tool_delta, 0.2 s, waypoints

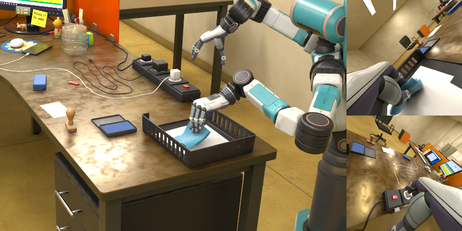R 169 687 2068, 0 100 0, -96 0 26, 93, tips 15 -10 122, 21 103 119, 4 105 123, -13 105 119, -28 101 98. L 115 809 1722, -31 93 -19, 88 36 31, 0, tips 15 -38 123, 21 -54 121, 5 -51 125, -13 -48 120, -27 -50 106. Camera 858, 2 41 91, 100 -5 0

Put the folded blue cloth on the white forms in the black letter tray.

R500500500500500500500 L504516507496501500500t502479491i499511496m500508496r500500500
